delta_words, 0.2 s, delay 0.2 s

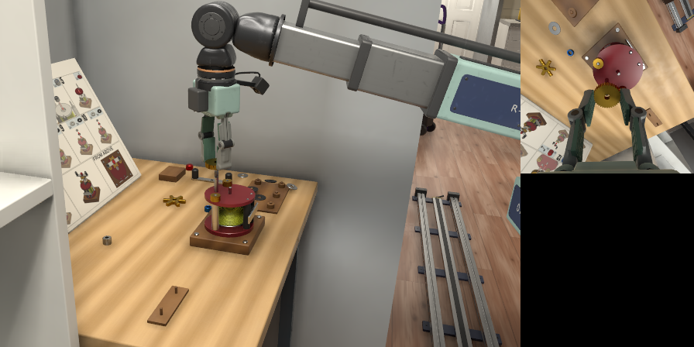R -65 313 872, 1 100 1, 63 0 -78, 36. Base. Camera 466, 2 36 93, 100 -4 0

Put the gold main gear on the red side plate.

R down 11 close 4 B500500500
